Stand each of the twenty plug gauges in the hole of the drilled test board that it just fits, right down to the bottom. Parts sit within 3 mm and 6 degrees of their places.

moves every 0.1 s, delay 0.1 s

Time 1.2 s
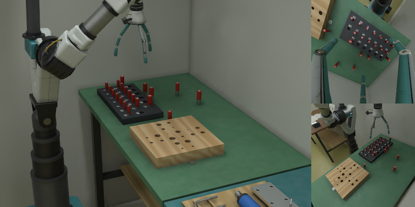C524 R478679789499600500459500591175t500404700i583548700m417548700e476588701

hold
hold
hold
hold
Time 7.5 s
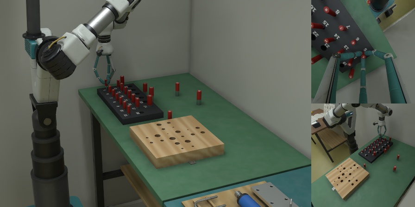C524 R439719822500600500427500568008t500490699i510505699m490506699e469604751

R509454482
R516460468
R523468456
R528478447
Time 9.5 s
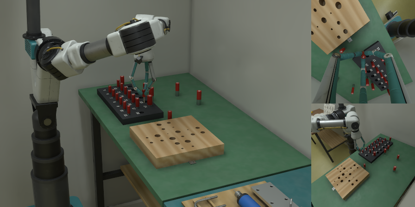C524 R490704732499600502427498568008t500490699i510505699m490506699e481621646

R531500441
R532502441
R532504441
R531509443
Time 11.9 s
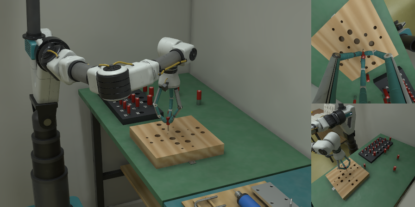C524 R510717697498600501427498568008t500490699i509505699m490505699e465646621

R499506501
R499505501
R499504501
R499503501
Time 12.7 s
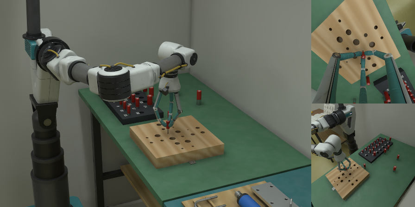C524 R510720697497600501427497568008t500490699i509505699m490505699e465647621

R499502500
R499506500
R499509500
R499509501
R499507501
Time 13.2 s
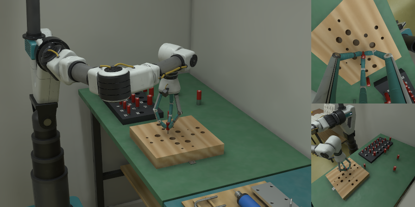C524 R511723697497600501427497568008t500490699i509505699m490505699e465647621

R499505501
hold
hold
hold
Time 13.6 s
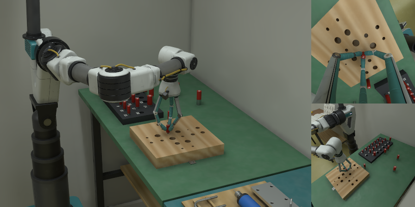C524 R511724697497600501427497568008t500490699i509505699m490505699e465648621

Rt500508497i487493494m513492494
Rt500503499i496498498m504497498
Rt500499500i501500500m499500500
Rt500499500i501501500m499501500
Rt500498500i501501500m499501500
R498497501t500498500i502501500m498501500
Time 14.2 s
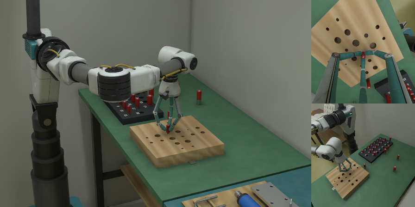C524 R511724697497600501427497568013t500488699i512507699m488507699e465648621

R498492501t500496500i503502500m497502500
R498485501
R498477502t500497500m498501500
R496471504
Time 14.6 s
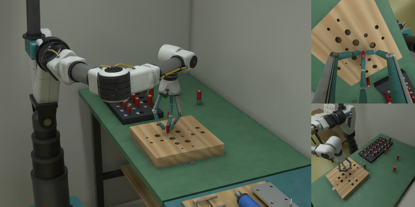C524 R510721697497600501427497568020t500484699i514508699m486508699e465647621

R490471515
R483475528
R475483543
R469490553i501500500e525476527
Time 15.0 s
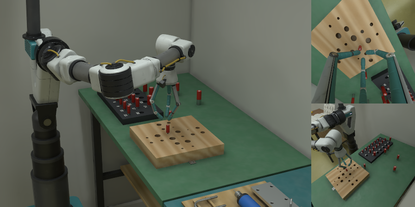C524 R505712707498600501427498568021t500483699i514508699m485508699e469643625

R465495559
R464497561500500500500
R464499561
R464499561e530476546
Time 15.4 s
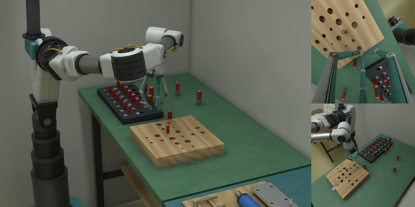C524 R493712726498600500427499568021t500483699i515508699m485508699e479634638

R464499561e529476552
R463499561e527476556
R463499561e524476559
R463499561501500499500e522480563
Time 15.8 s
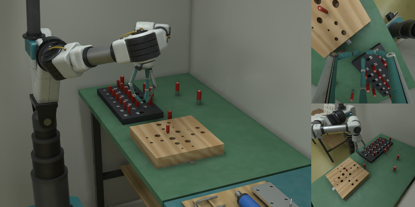C524 R481712747498600500427499568021t500483699i515508699m485508699e489624657

R464499561e518481567
R464499561
R464499561
R464499560
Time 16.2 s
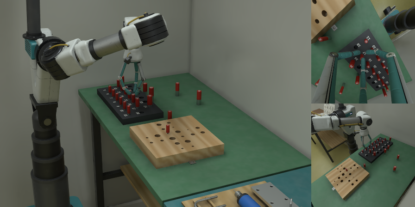C524 R470712767499600500427500568021t500483699i515508699m485508699e495617682

R464499561500500500500
R463499561
R463500561e493492571
R463502560
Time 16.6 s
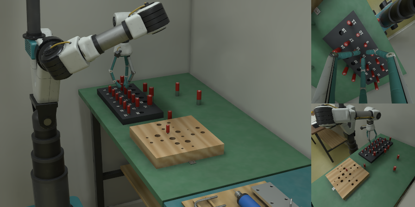C524 R459712784499600499427500568021t500483699i515508699m485508699e494614707

R464505559501500499500
R466508557
R470512552
R475514543
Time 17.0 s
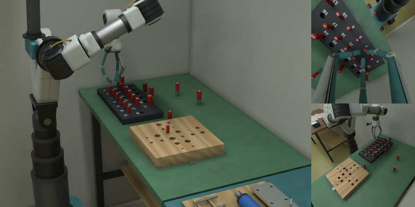C524 R447715805500600499427501568021t500483699i515508699m485508699e488614730

R483515528
R490514515
hold
R497504501
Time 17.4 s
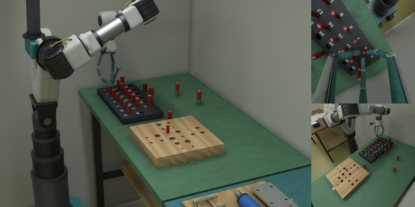C524 R444719811500600500427500568021t500483699i515508699m485508699e486617738

hold
R498500500
hold
hold
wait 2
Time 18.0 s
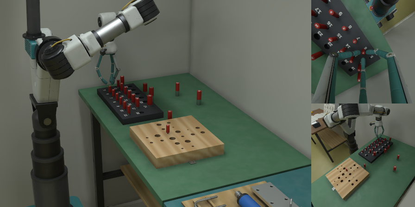C524 R444720811500600500427500568021t500483699i515508699m485508699e486617738

R499500501
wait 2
R498504500
R498508500
R498516500
R499520500
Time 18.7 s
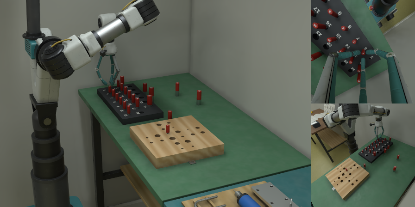C524 R444722811500600500427500568021t500483699i515508699m485508699e486618739

R499519500
R499514500
hold
R499503500
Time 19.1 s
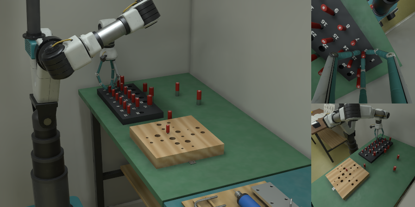C524 R444728810500600500427500568021t500483699i515508699m485508699e487621741

hold
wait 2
R499500501t500504500i496498500m504498500
hold
Ri496498500m504498500
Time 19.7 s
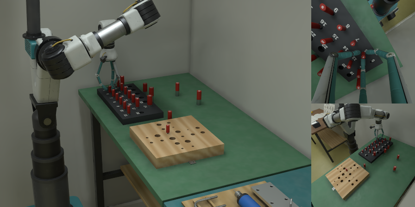C524 R444728810500600500427500568015t500486699i513507699m488507699e487621741

Rt500504500i496498500m504498500
Rt500499500i499500500m501500500
Rt500504498i493496497m507496497
R498493500t500509496i487493494m513492494
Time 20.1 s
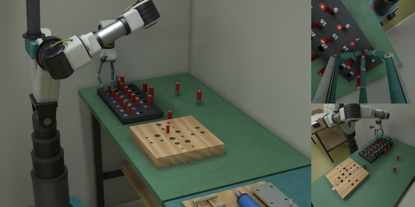C524 R444728811500600500427500568012t500487699i511506699m490506699e487621741

R498485500t500513496i484491493m516490493
R499471500
R500461498
R506454492
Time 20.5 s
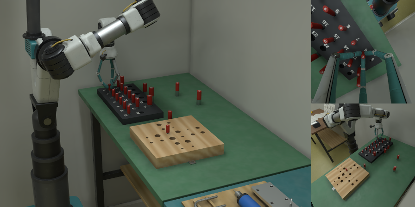C524 R444721810500600500427500568009t500489698i510505698m491505699e486618738

R513455483
R523460471
R531469460
R537479452
